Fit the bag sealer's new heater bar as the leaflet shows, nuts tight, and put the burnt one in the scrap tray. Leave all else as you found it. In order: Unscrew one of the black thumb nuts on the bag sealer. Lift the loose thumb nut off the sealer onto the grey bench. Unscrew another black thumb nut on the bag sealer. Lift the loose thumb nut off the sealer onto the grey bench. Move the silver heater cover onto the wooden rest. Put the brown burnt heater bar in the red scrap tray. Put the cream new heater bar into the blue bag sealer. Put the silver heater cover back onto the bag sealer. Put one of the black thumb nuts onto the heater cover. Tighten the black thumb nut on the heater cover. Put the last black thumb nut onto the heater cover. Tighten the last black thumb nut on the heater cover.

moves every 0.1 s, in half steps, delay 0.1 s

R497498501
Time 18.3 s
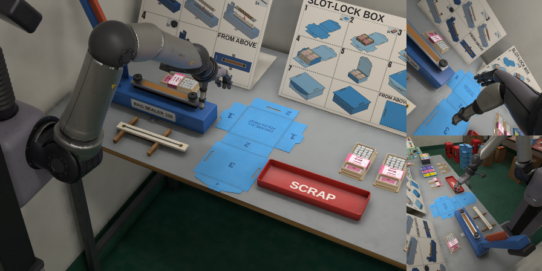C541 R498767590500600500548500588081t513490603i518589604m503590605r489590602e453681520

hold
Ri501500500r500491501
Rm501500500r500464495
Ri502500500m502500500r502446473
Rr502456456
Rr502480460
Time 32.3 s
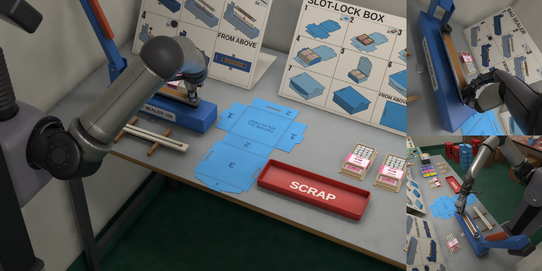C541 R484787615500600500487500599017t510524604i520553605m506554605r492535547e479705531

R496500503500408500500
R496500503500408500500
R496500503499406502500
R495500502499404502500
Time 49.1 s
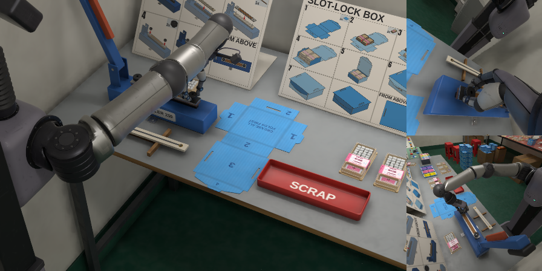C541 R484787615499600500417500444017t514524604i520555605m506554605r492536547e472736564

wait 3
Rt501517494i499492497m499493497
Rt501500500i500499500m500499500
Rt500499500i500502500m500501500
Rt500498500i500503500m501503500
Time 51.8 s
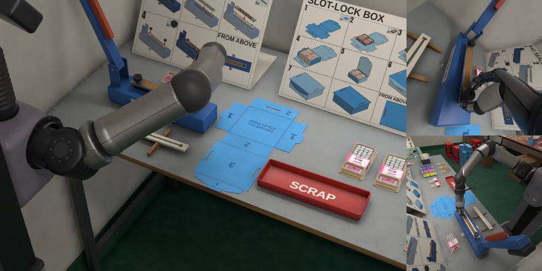C541 R484787615501600498456502590035t513515604i520563605m506563605r492534555e486714529

R501496498503624499500
R505496498504618497500
R507494499502610496500
R505496498502598496500
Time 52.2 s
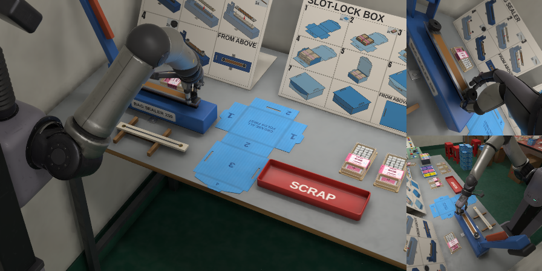C541 R483787615499600499526501596035t513515604i520563605m506563605r492534555e463693541

R502496501501576498500
R497500501501546498500
hold
hold
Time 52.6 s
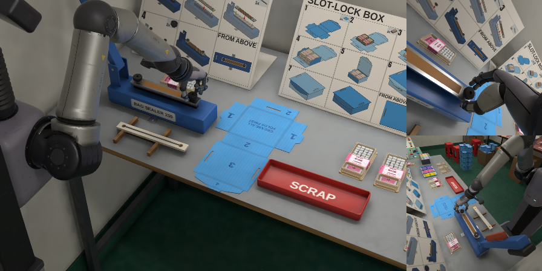C541 R484786615500600500568500574035t513515604i520563605m506563605r492534555e438690555

R497500501500500500500
hold
R497498501t500504500i500497500m499496500
Rt500512500i500489500m499488500
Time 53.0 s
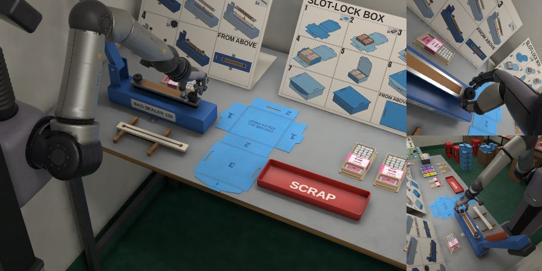C541 R484787615500600500569500572035t513515604i520563605m506563605r492534555e436691556

Ri500489500m500488500
Rt500504499i499498499m500498499
Rt501514495i499496498m500496497r500500498
Rt503527489i498490496m499490494
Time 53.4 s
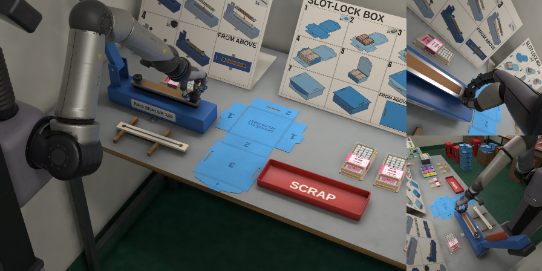C541 R484786615500600500569500572022t513522605i520556605m505556605r492534555e436691556

Rt503532485i498485495m499486493r500500497
Rt503530487
R500498500500496500500i498484495m500485494r500500498
R500498500500478500500t503530486r500500498
R500498500500458500500i498485495r500500498
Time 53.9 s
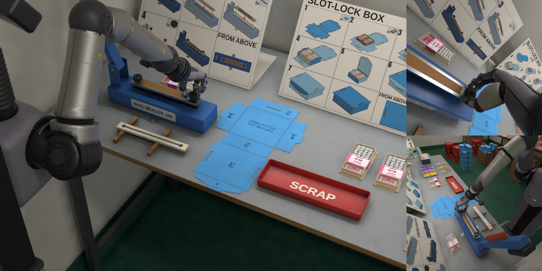C541 R484787615500600500569500572018t514525604i520555604m504555604r492534552e436691556

R500498500500438500500r500500498
R499498502500424500500
R498498504500414500500t502530486r500500498
R496498503500408500500
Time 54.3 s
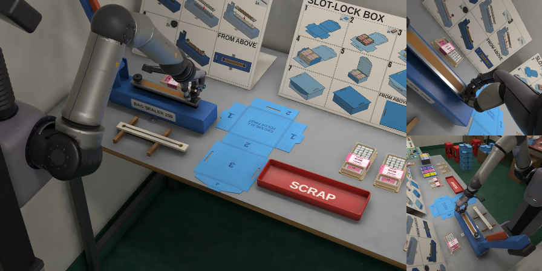C541 R484787615500600500545500589017t514525604i521554605m505555604r492534550e452690547

R496498505502402501500
R497498505502398501500t502531486i497487495r500501499
R499496506502394501500e612630443
R500494504502392501500
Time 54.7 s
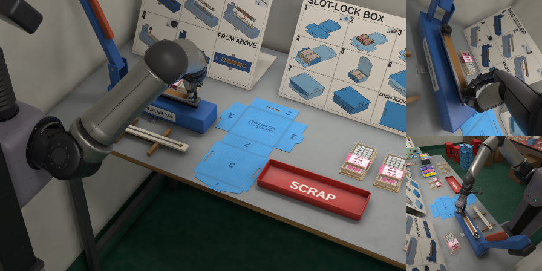C541 R484787615500600499492501600017t513524604i520552604m505554604r492534548e479703531

R500494504502390501500
R498496504502388501500t502533485r500501499
R498496504502388501500
R496496505502388501500
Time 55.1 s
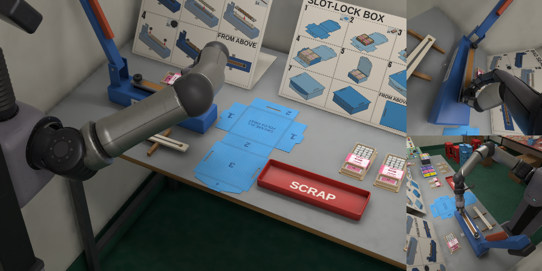C541 R484787615501600499436501577017t515524604i520553604m505554604r492535547e488721530

R496496505501390503500t499532485
R496494505499392502500
R494494504499396502500
R494494504499400502500t498530486
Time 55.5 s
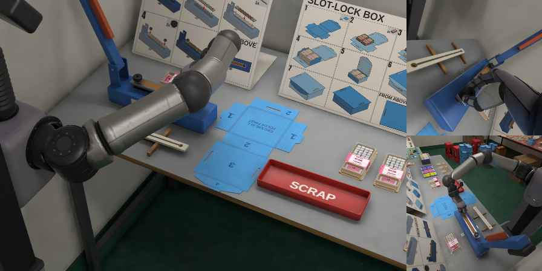C541 R484786615501600500403501524017t516525604i520555605m505554605r492536547e486728544

R495494502499406502500
R495494502500410500500
R493494501500418500500
R493494501500430500500
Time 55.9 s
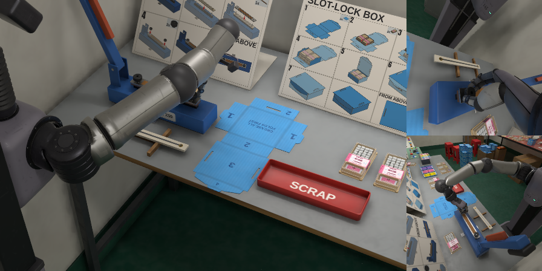C541 R485786615500600500404500470017t514525604i520555605m505555605r492536547e477733558

R493494501500452500500
Rt499530486m500484493
hold
hold
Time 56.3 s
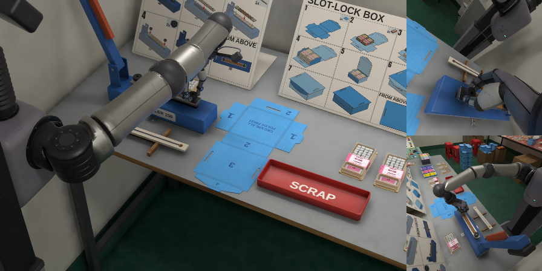C541 R485786615500600500418500442017t513525604i520555605m505556605r492536547e472736565

hold
Rt500516495i499493498m499491497
Rt501500500i500501500m500499500
Rt501499500i500502500m500501500
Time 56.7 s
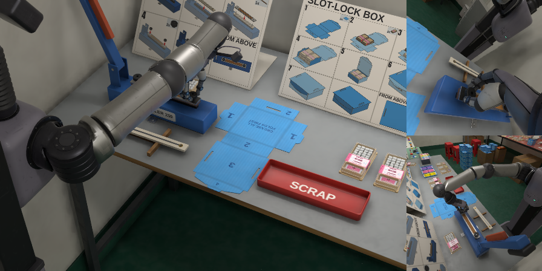C541 R485786615500600500419500441018t512525604i520554605m505556605r492536547e471736565

Rt500498500i500503500m500503500
Rt500498500i500503500m500504500
R496496500t499493499i500507500m500507499r500499502
Rt499492499i500505500m500504499r500499504
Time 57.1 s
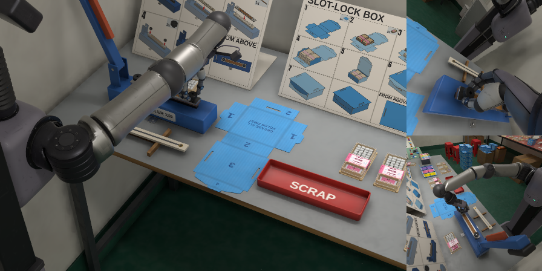C541 R484786615500600500419500441026t513521605i520558605m505560606r492536547e471736565

Rt500495500m500503500r500498505
Rr500499505
Rr500499505
R498498499500514500500t500501500
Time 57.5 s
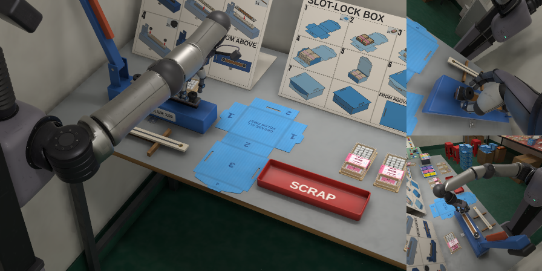C541 R484786615500600500419500441036t512515604i520563605m505564605r492534552e471736565

R498500499500538500500
R498500499500568500500
R496498500500588500500
R496496500500604500500e568470410
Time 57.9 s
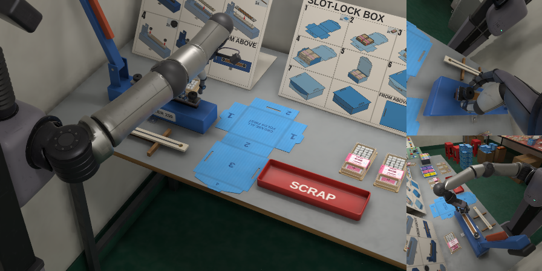C541 R484786615500600500408500462035t513515604i520563605m505564605r492533555e477733559

R496496500500614500500
R496498500502622501500
R496498500502628501500
R496498500502632501500
